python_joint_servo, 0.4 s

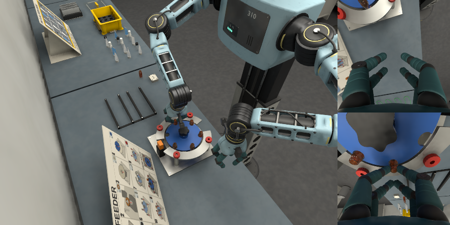R joints 70 6 -104 82 -106 92 -83, 378 -31 954, -9 -33 -94, 96 -27 0, 9, tips 18 -12 131, 19 13 131, -19 7 130, -19 -6 131. L joints 65 77 -86 128 72 -77 35, 352 281 1031, 0 0 -100, -95 31 0, 28, tips 19 22 131, 19 -22 132, -19 -22 131, -19 22 131. Torso joints 876. Base. Camera 718 538 1753, -31 -57 -76, -87 50 -2
right.servo_j([1.226, 0.111, -1.820, 1.438, -1.847, 1.600, -1.451])
right.gripper.move(0.009)
right.move_thumb(0.018, -0.012, 0.131)
right.move_index(0.019, 0.013, 0.131)
right.move_middle(-0.019, 0.007, 0.130)
right.move_ring(-0.019, -0.006, 0.131)
left.servo_j([1.128, 1.351, -1.506, 2.239, 1.264, -1.347, 0.605])
left.gripper.move(0.028)
left.move_thumb(0.019, 0.022, 0.131)
left.move_index(0.019, -0.022, 0.132)
left.move_middle(-0.019, -0.022, 0.131)
left.move_ring(-0.019, 0.022, 0.131)
torso.move(0.876)
base.move(0.000, 0.000, 0.000)

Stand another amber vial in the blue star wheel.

right.servo_j([1.225, 0.110, -1.821, 1.437, -1.847, 1.600, -1.452])
right.gripper.move(0.031)
right.move_thumb(0.018, -0.024, 0.131)
right.move_index(0.019, 0.024, 0.130)
right.move_middle(-0.019, 0.021, 0.131)
right.move_ring(-0.019, -0.021, 0.131)
left.move_index(0.019, -0.023, 0.132)
left.move_middle(-0.019, -0.021, 0.131)
left.move_ring(-0.019, 0.021, 0.131)
